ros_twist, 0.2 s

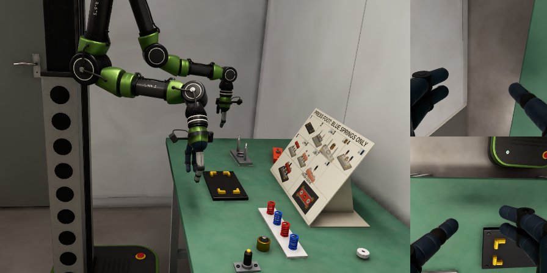R 324 -360 911, -2 6 -100, -15 99 7, 48, tips 0 -33 145, 12 32 146, -12 32 146. L 528 349 899, 0 56 -83, -2 -83 -56, 71, tips 0 45 145, 12 -43 147, -12 -43 147. Base. Camera 190 -1413 1366, 14 94 -30, 99 -13 7

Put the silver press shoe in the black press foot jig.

right_twist: {linear: {x: -0.009, y: 0.072, z: 0.022}, angular: {x: -0.07, y: -0.04, z: 0.64}}
right_gripper: {position: 0.020}
right_thumb: {thumb_x: 0.000, thumb_y: 0.091, thumb_z: -0.026}
right_index: {index_x: 0.000, index_y: -0.070, index_z: -0.015}
right_middle: {middle_x: 0.000, middle_y: -0.070, middle_z: -0.015}
left_twist: {linear: {x: -0.133, y: 0.006, z: -0.002}, angular: {x: -0.10, y: -0.46, z: 1.43}}
left_gripper: {position: 0.072}
left_thumb: {thumb_x: 0.000, thumb_y: 0.000, thumb_z: 0.000}
left_index: {index_x: 0.000, index_y: 0.000, index_z: 0.000}
left_middle: {middle_x: 0.000, middle_y: 0.000, middle_z: 0.000}
cmd_vel: {linear: {x: 0.000, y: 0.000}, angular: {z: 0.00}}
